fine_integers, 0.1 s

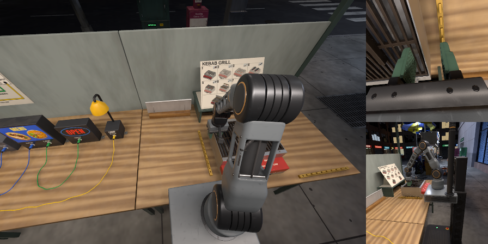R 418 -79 183, 0 0 -100, 0 100 0, 42. Base. Head -8 50. Camera 16 156 802, 64 -9 -77, -14 -99 0
41800,-7907,18266,45,31413,-63,4186,0,0,0,-1423,8733

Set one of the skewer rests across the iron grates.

41700,-5064,17560,34,31409,-4,4186,4,0,0,-1418,8733
